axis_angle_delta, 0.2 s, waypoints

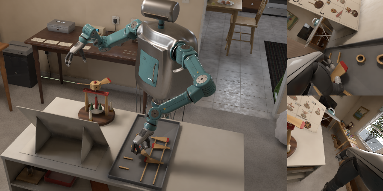R 484 -295 230, 0 0 -100, 100 0 0, 96, tips 15 -12 123, 21 106 124, 4 106 125. L 468 460 40, -9 16 -98, -99 -8 8, 15, tips 17 -25 106, 18 -67 108, 6 -44 64. Base. Camera 1205 1465 1157, -50 -69 -53, -83 56 6

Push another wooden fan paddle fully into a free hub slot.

left position: -0.5 0.1 0.0; rotation: 0.16 0.13 0.98 6.1; gripper: 1.2; thumb: 0.0 -0.1 -0.1; index: 0.1 0.4 -0.2; middle: 0.0 0.0 0.0
base: 0.0 0.0 0.0
